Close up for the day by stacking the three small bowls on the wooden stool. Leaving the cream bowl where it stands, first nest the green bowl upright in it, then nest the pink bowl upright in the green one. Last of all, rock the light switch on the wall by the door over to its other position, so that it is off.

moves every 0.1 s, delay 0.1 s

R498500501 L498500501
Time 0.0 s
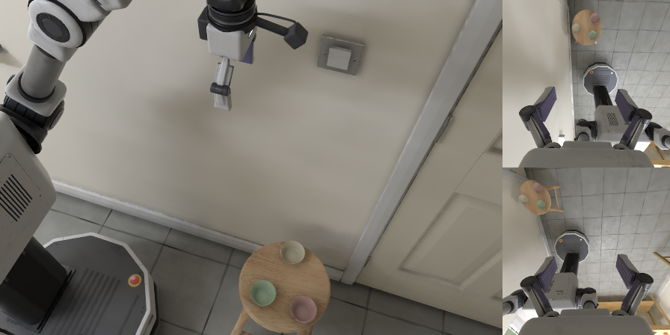C557 R452632261501600500467500406096e386614284 L492632377500600501468500405096e425614401

R498501501 L498501500
R498505501e504509499 L498505500e504509498
R499512500e505517498 L498511500e505517498
R499518500e505523498 L499518501e505523499
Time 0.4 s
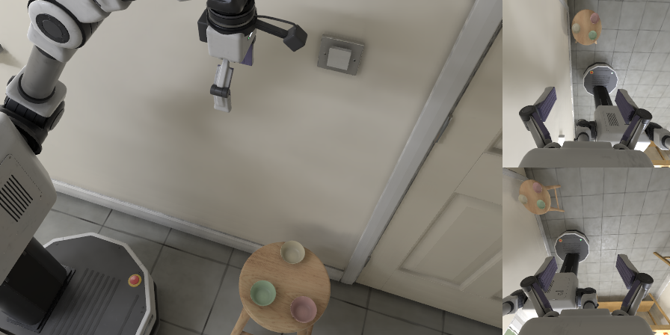C557 R452634261501600500467500406096e385614284 L492633377500600501468500405096e425614402

R499523500e502522499 L499523501e502522500
R498526501e499521500 L499527501e500521500
R498525501e500521500 L497525501e500522500
R497522501e502523499 L498522500e502523499
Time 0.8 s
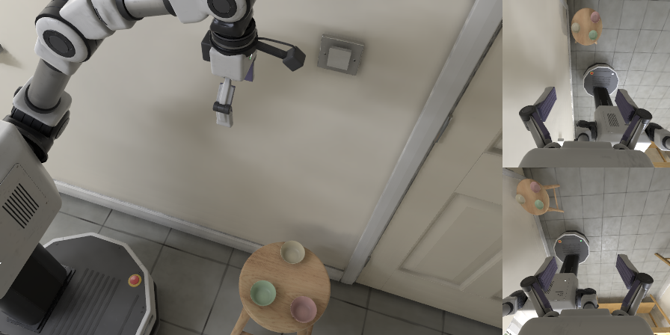C557 R452644261501600500467500406096e385622284 L492644377499600501468500405096e424622402

R498520500e504524499 L498519500e504524498
R499521500e504525499 L499521500e505525498
R499521501e504525499 L499521500e504524499
R499522501e504524499 L499522501e503524499
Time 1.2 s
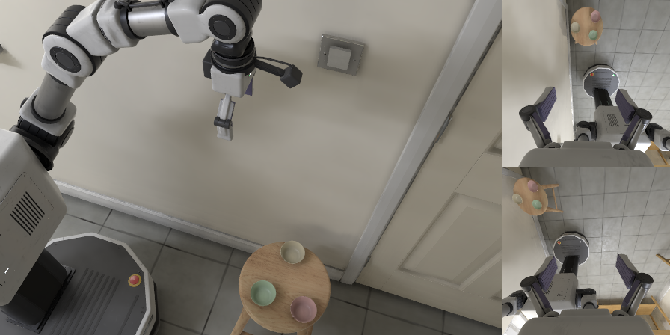C557 R452653261501600500467500406096e384631284 L492652377500600501468500405096e424630402

R498519501e504524499 L498520501e504524499
R498519500e505525498 L498520501e504525499
R499521500e504525499 L498521500e504525499
R499521500e504524499 L499521500e504524499
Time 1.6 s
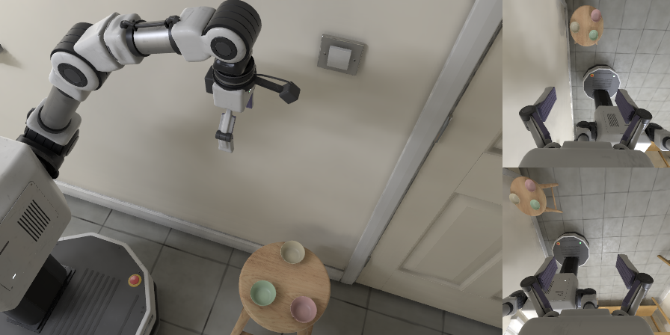C557 R452663261501600500467500406096e385642284 L492662377500600501468500405096e424642402

R499521501e503523499 L499521500e504524499
R498519501e504524499 L499519501e504524499
R498519501e504524499 L498519501e504524499
R498519500e505525498 L498519501e505525498
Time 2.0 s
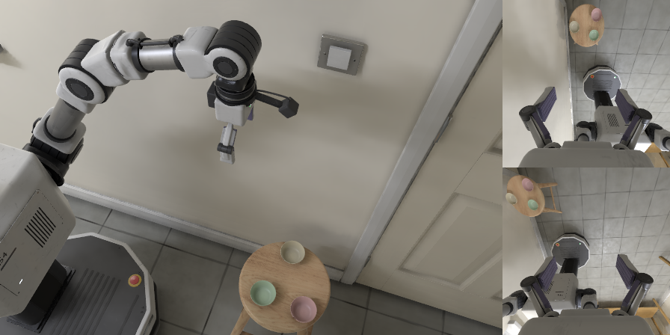C557 R452670261501600500467500406096e385649284 L492670377500600501468500405096e424648402

R499515500e508527497 L499515500e508527497
R499510500e508521497 L499509500e508520497
hold
hold
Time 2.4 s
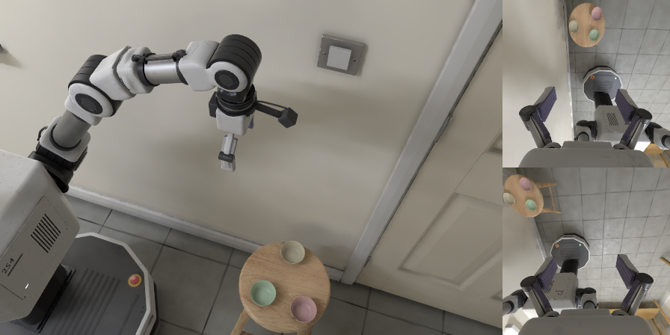C557 R452676261501600500467500406096e386658284 L492676377499600501468500405096e425657401

hold
hold
hold
L501514498
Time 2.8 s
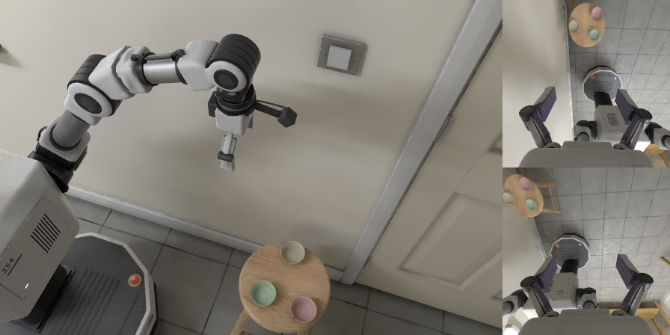C557 R452676261501600500467500406096e386658284 L492675377500600501468500405096e425657401

L502528496500501499500
L502540495499501498500
L503546494499501498500
L504551494499501498500
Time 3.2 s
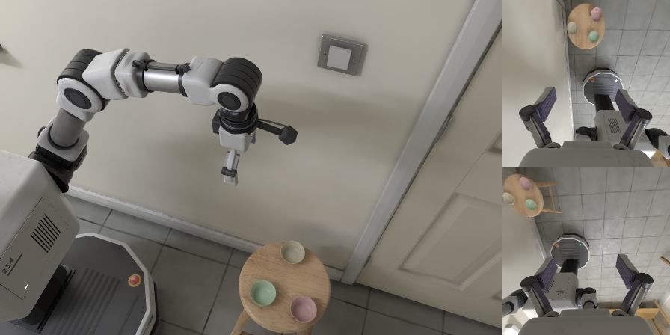C557 R452676261501600500467500406096e386658284 L493688376501600500467500406096e421655402

L505553493499501498500
L504553493499501497500
L504554493
R498499501 L504554493499501498500
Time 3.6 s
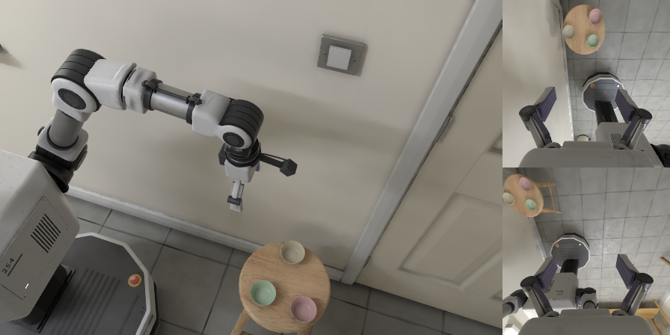C557 R452676261501600500467500406096e386658284 L496711373503600499466500406096e419654401

L504554493499501498500
L504554493499501497500
L504554493499501497500
L504554493499501497500
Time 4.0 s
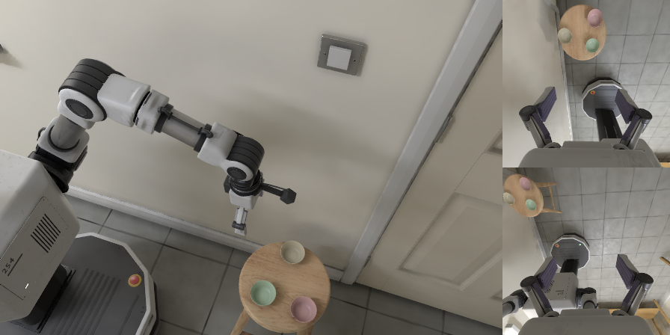C557 R452676261501600500467500406096e386658284 L498733369506600498465500406096e422656398

L505555492499501498500
L505555492499502498500
L505555493499502498500
L505555494499501497500
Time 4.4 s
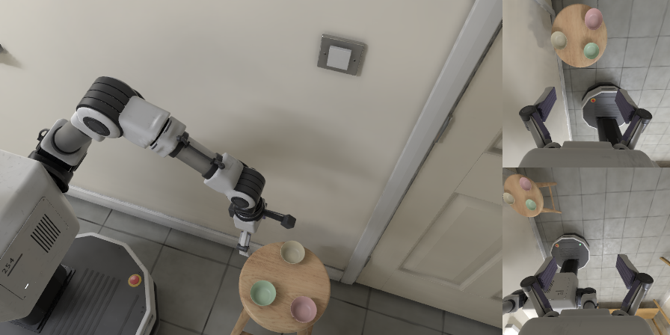C557 R452676261501600500467500406096e386658284 L500759366508600497462501407096e432665391

L505554493498501497500
L504555492
L505555492499501498500
L505555492499501497500
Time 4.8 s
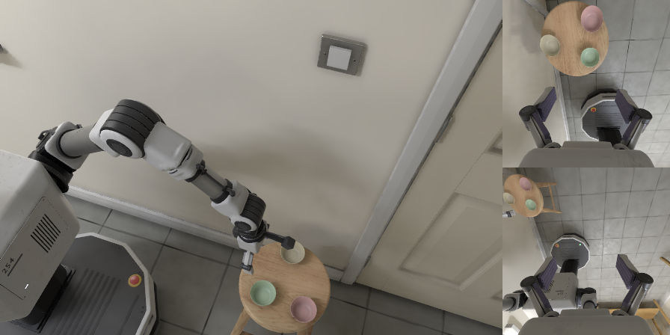C557 R452676261501600500467500406096e386658284 L502782363510599496461500408096e441676386

L504554492499501497500
L504555493499501497500
L505554494499501497500
L505551494499501498500
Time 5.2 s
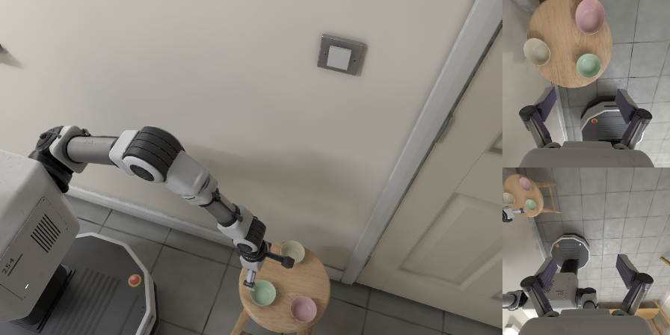C557 R452676261501600500467500406096e386658284 L504802360513599495460501408096e448687382

L505545494499501498500
L504536495499501498500
L503527496499501498500
L502517498
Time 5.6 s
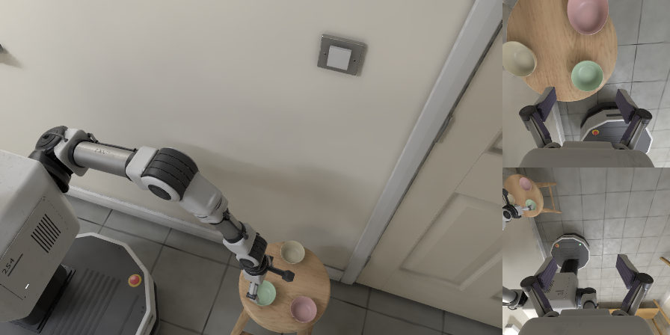C557 R452676261501600500467500406096e386658284 L506821358515599494459501409096e455704379

L501509499
hold
L499500500
L499499500
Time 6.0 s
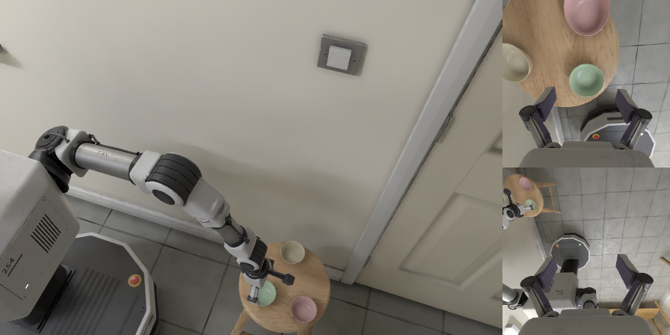C557 R452676261501600500467500406096e386658284 L507824357515599494459501409096e456706379

hold
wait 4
L499498501
hold
hold
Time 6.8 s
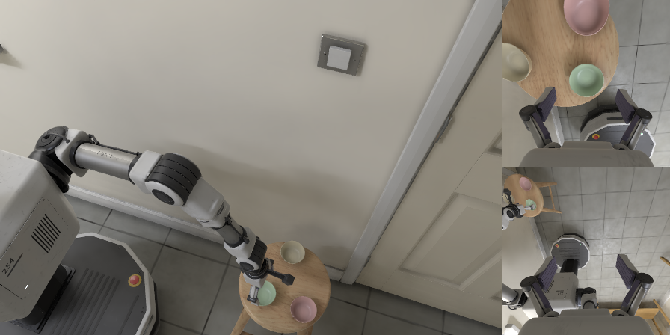C557 R452676261501600500467500406096e386658284 L506823357515599494459501409096e456706379

hold
L500508500
L500517499
L501523499
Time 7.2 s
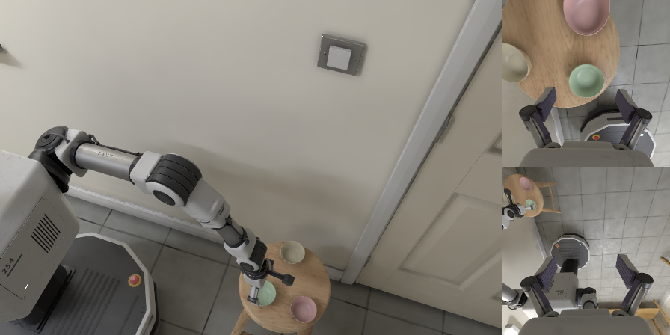C557 R452676261501600500467500406096e386658284 L507826357515599494459501409096e456707379

L501524499
L501522499
L501517499
L501510500
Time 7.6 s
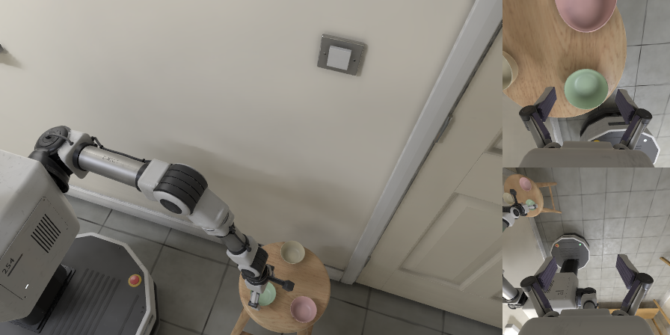C557 R452676261501600500467500406096e386658284 L507835356515599494459500409096e458716378

L499505501
hold
hold
hold
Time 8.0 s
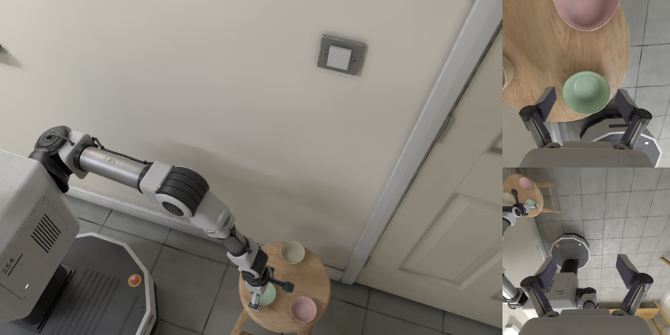C557 R452676261501600500467500406096e386658284 L507837357515599493459500409096e459719378

L500499500500500500469
hold
hold
hold
hold
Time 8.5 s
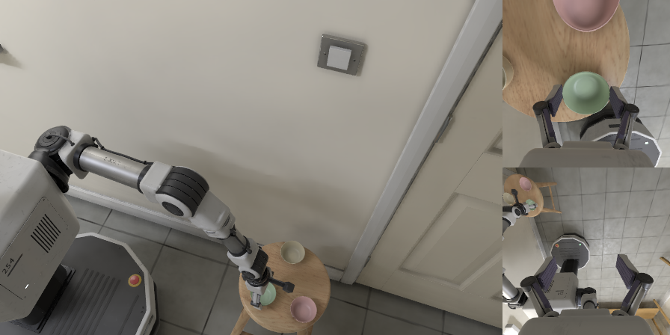C557 R452676261501600500467500406096e386658284 L508837357515599494459500409077e459719378

hold
L499493500
L499483500
L502472504
L507467512
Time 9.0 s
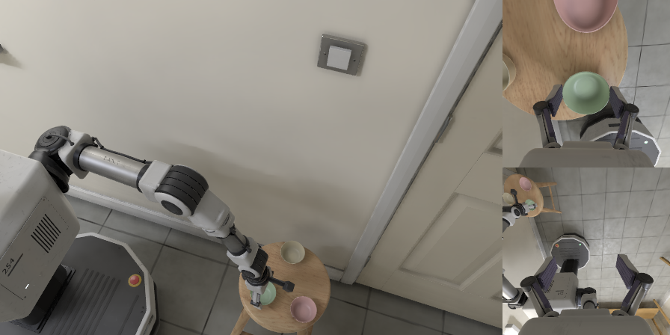C557 R452676261501600500467500406096e386658284 L507835356516599493459501409077e458716378

L514472522500497500500
L522483533500492500500
L528494540500489500500
L530500543500489500500
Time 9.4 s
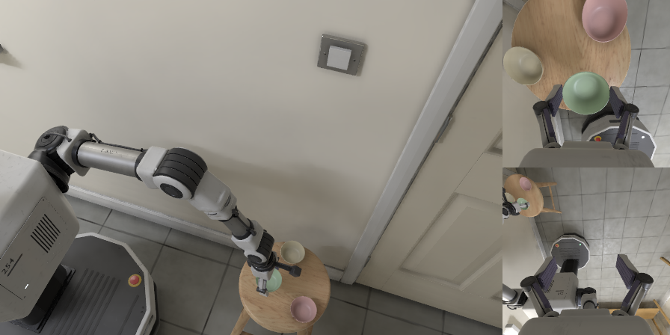C557 R452676261501600500467500406096e386658284 L515824367516599494465500406077e461709390

L529501542501490499500
L526500539501491499500
L522499533501493499500
L517500525501494499500
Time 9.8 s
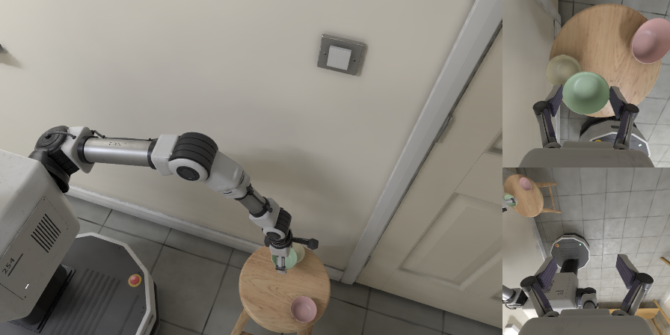C557 R452676261501600500467500406096e386658284 L526824382516599496477500403077e465713399

L512500517501496499500
L507499510
L503499505500499500500
hold
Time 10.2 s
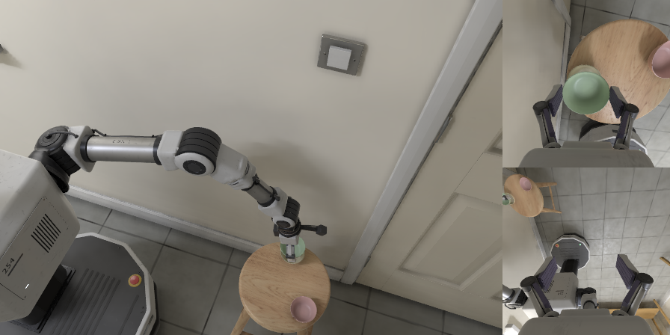C557 R452676261501600500467500406096e386658284 L531824390517599497483501402077e466716404

hold
hold
L499505500
L500512501
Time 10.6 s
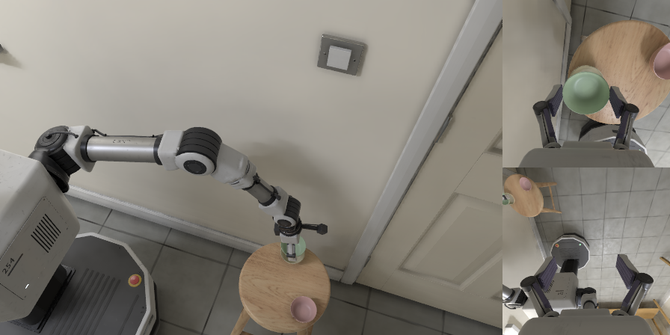C557 R452676261501600500467500406096e386658284 L532824390517599497483500401077e466716405

L500518501
L500519500
L500516500
L499513500
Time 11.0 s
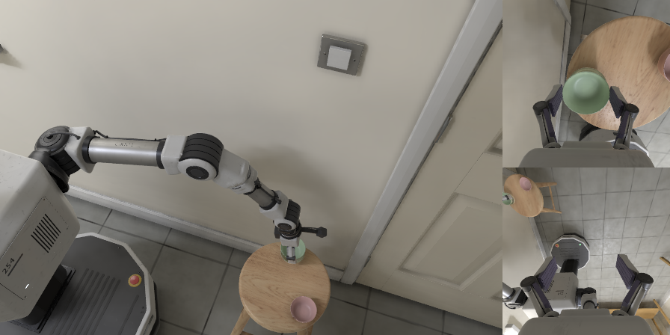C557 R452676261501600500467500406096e386658284 L532832390516599498483500401077e468724404

L500508500
L500506500
hold
hold
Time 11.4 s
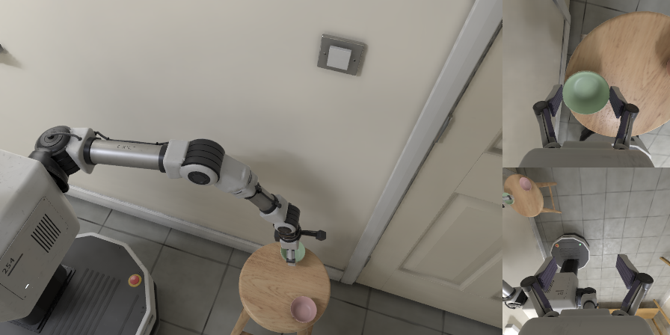C557 R452676261501600500467500406096e386657284 L532836390517599497483500401077e468727404

hold
L499501501500500500519
hold
hold
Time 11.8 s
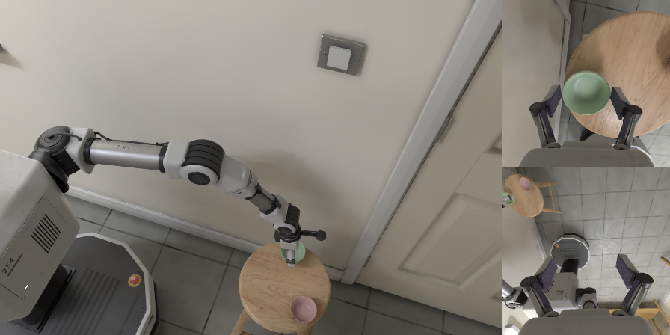C557 R452676261501600500467500406096e386658284 L532836391517599497483500401096e468727404

L499498500
L499496500
L499487499
L500476497
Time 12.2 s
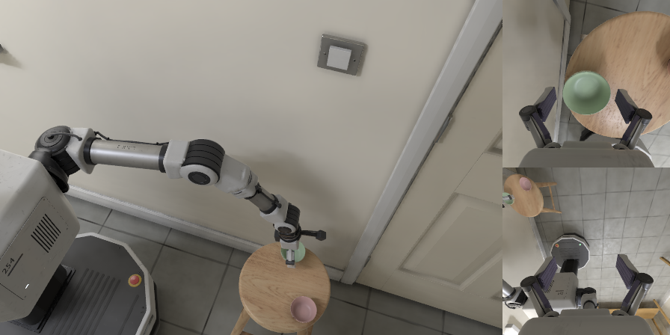C557 R452676261501600500467500406096e386658284 L532834390517599497483500401096e468726404

L500470487500500499500
L501471474500502499500
L502480461499506497500
L503491452498509494500
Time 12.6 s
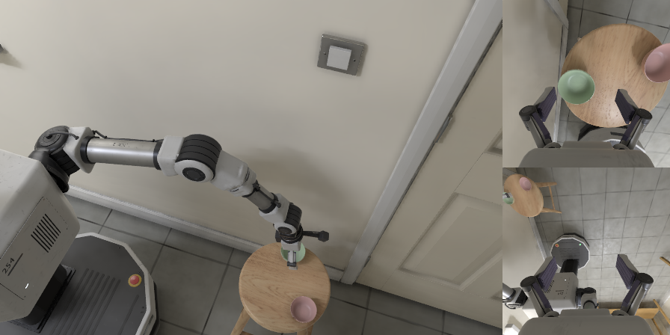C557 R452676261501600499467500406096e386658284 L533824383518598497481500402096e466719401

L503498446498510493500
L504499445498510493500
L504499448497509494500
L503498455497508495500
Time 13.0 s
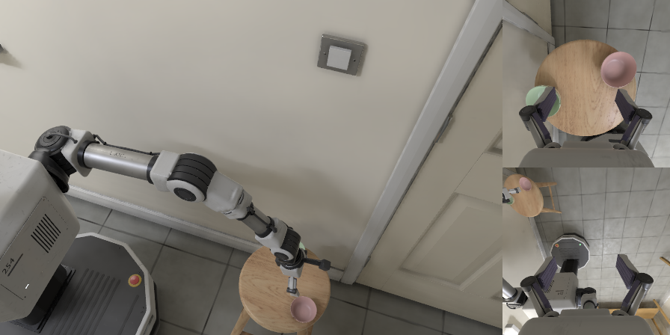C557 R452676261501600500467500406096e386658284 L534823361526596492468501405096e463720389

L502499464498506495500
L501499473499504496500
L500499482499503498500
L500499491499502499500
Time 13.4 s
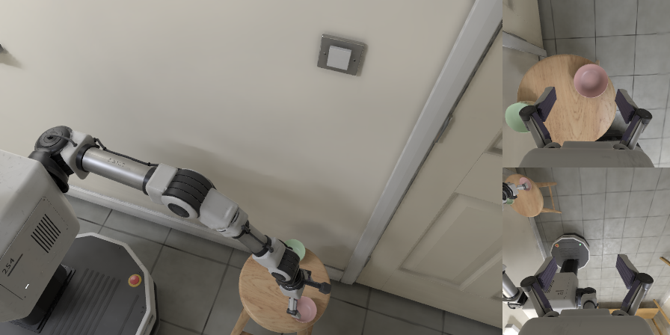C557 R452676261501600500467500406096e386657284 L535823347531594488461501408096e461725381

hold
L499499500
hold
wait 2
L500507500
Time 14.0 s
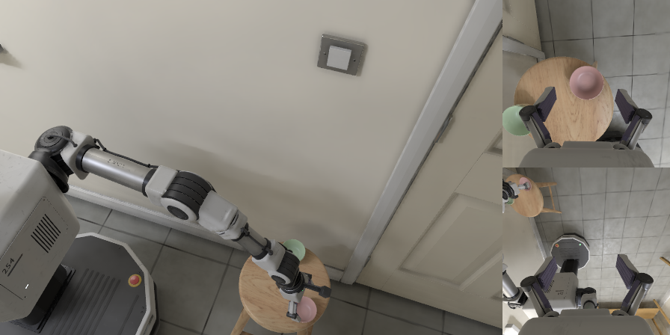C557 R452676261501600500467500406096e386657284 L535823345531594487459501409096e460725380

L501516499
L502523498
L502524498
L502521499
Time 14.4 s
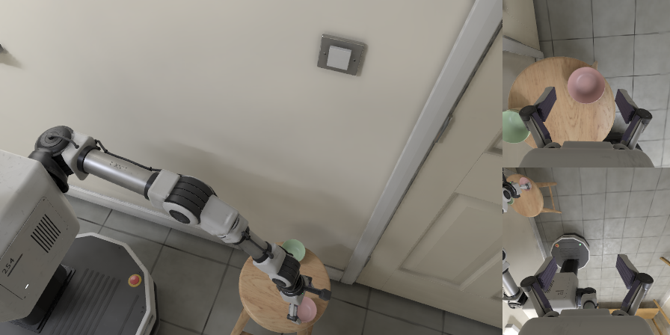C557 R452676261501600500467500406096e386658284 L536829345531594487459501409096e461732379

L501516499
L500510499
L499505499
hold
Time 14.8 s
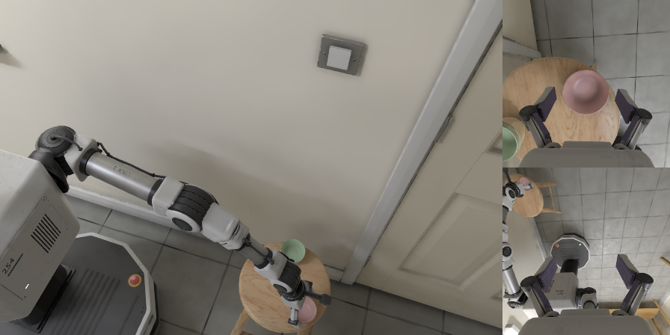C557 R452676261501600500467500406096e385657284 L537837344531594487460501409096e461741380

hold
L499499501
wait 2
L499499501500500500469
hold
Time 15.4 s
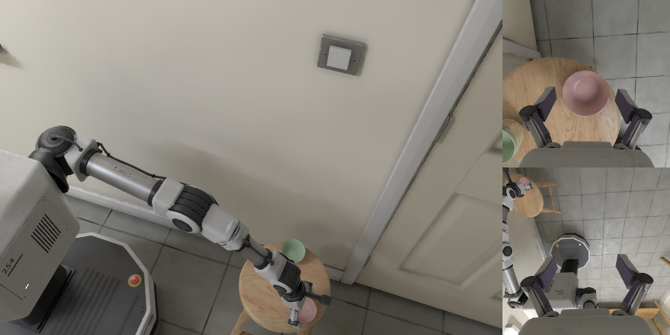C557 R452676261501600500467500406096e386657284 L537837344531594487459501409096e461742380

hold
hold
hold
hold
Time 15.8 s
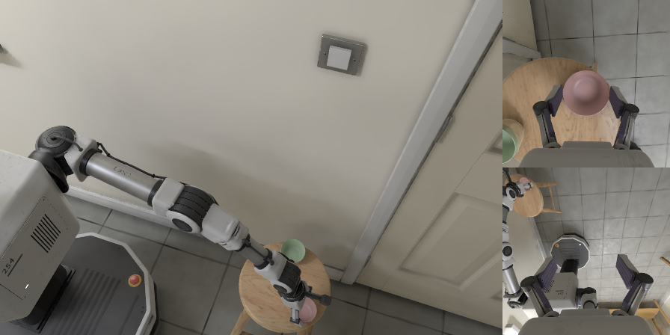C557 R452676261501600500467500406096e386657284 L537837344531594487459501409077e461742380

L498494500
L498484500
L499472503
L498464508
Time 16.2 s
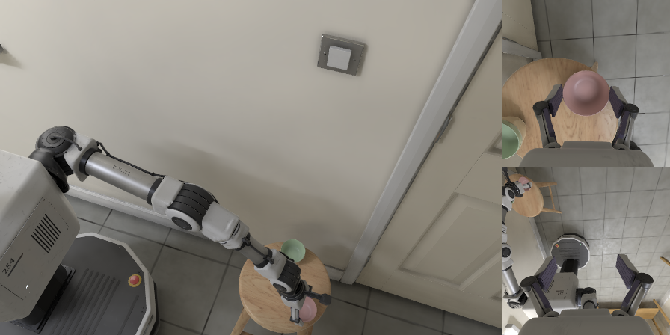C557 R452676261501600500467500406096e386658284 L537833344531594487459501409077e461739379

L497466519500501500500
L495475533500504500500
L494486545500506501500
L493494550500506501500
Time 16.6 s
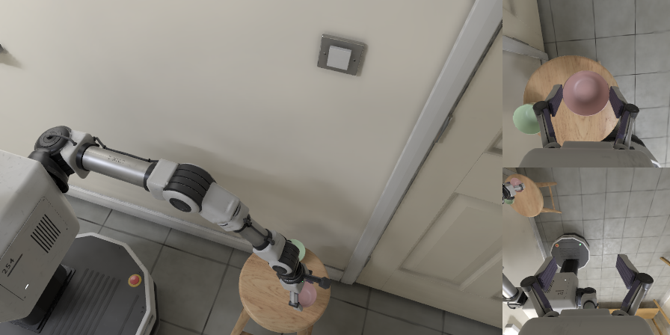C557 R452676261501600500467500406096e386657284 L536822354532594485456501410077e462723383

L493499550500506501500
L493501550500506500500
L493501547500505500500
L494500543501505500500
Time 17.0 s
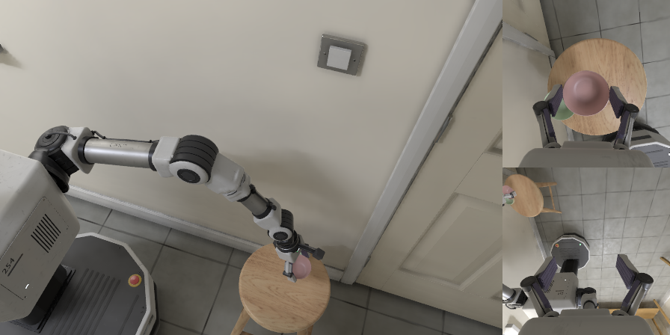C557 R452676261501600500467500406096e386658284 L533821377530594482448500415077e465713401

L494500536501504500500
L495500529500503500500
L496499520500502501500
L498499511
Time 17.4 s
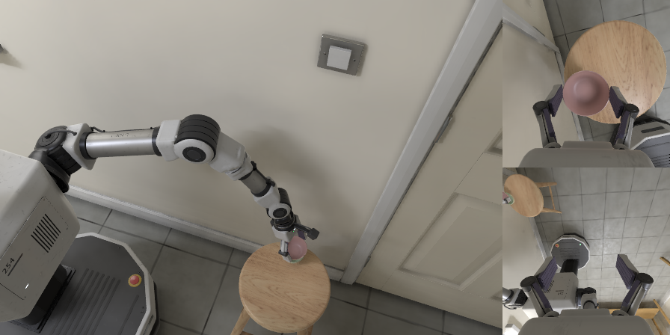C557 R452676261501600500467500406096e386658284 L531822388529594480444500417077e466711410

L499499505
L499500502
hold
L499499500
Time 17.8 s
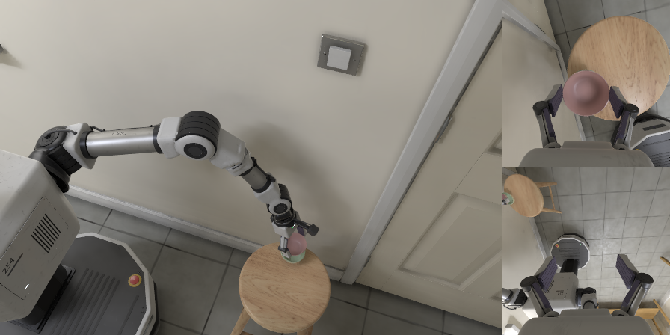C557 R452676261501600500467500406096e386658284 L531822391528594481443500418077e466711412

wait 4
L499498499
hold
hold
hold
L499506500
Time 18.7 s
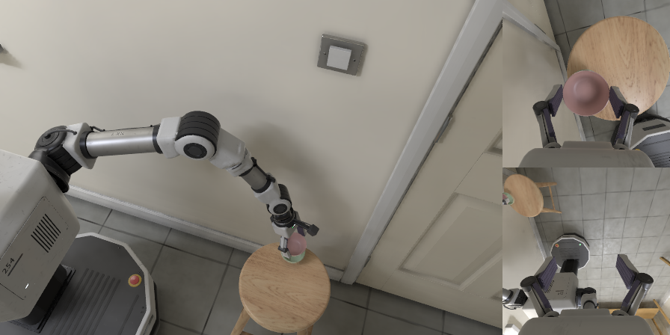C557 R452676261501600500467500406096e386658284 L531822390528594481443500418077e466711412

L500513500
L500519499
L500519499500500499500
L499517499
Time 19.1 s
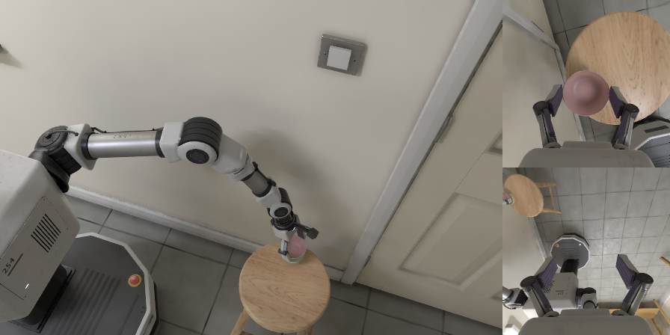C557 R452676261501600500467500406096e386658284 L531829390528594481443500418077e467717411

L499513500
L500508500
L500505500
L500502500
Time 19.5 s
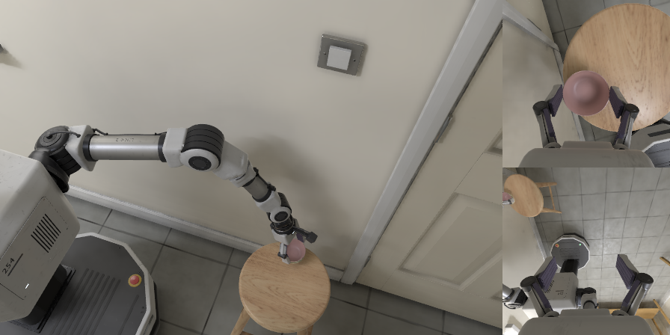C557 R452676261501600500467500406096e386658284 L531833390528594481443500418077e468721410

hold
hold
hold
L499499500
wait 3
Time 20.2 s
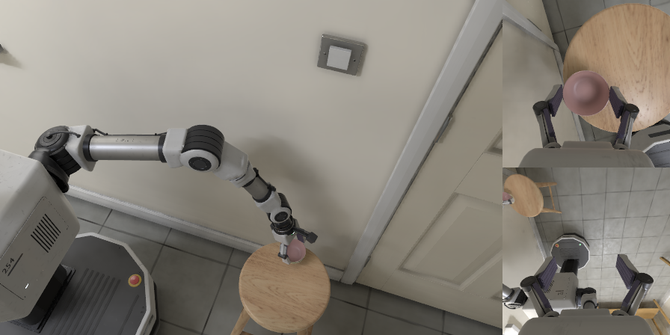C557 R452676261501600500467500406096e386658284 L531833390528594481443500418077e468721410

L499499500500500500519
hold
hold
hold
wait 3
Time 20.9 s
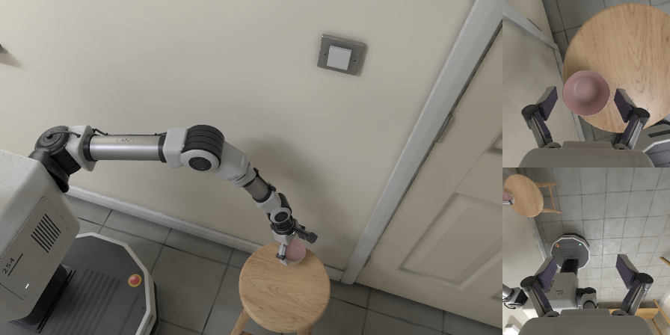C557 R452676261501600500467500406096e386658284 L531833390528594481443500418096e468721410

hold
L499496500
L499487500
L500475501
L500463501
